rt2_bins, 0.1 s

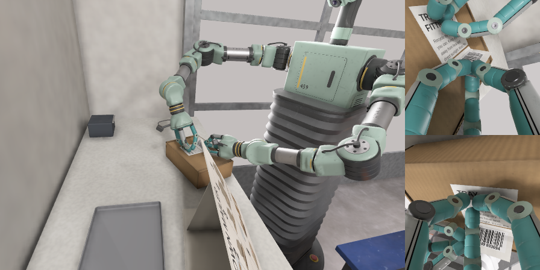R 539 -225 91, -13 42 -90, -69 -69 -22, 5, tips 0 -12 147, 7 4 145, -10 6 146. L 472 -191 105, 16 -94 -30, 5 -30 95, 0, tips 0 5 147, 6 -5 148, -8 -5 147. Base. Camera 1003 422 549, -57 -69 -44, -80 60 8

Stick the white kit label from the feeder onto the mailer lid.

0 128 122 128 128 128 128 239 128 128 128 128 128 128 128 128 128 128 128 128 128 128 128 254 128 128 128 128 128 128 128 128 128 128 128 128
